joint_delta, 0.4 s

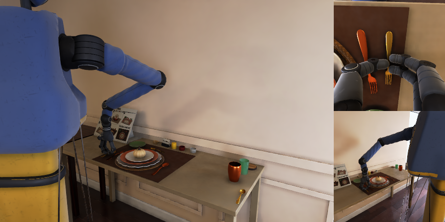R joints 73 35 -110 101 -62 -20 103, 650 -163 13, 1 0 -100, 63 78 1, 0, tips 0 -12 158, 15 9 160, -15 9 159. Torso joints 870. Base. Camera -981 -546 676, 98 -3 -21, -3 -100 0

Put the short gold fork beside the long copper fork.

R499500500499501501499502t500498500i500502500m500502500 B500500500
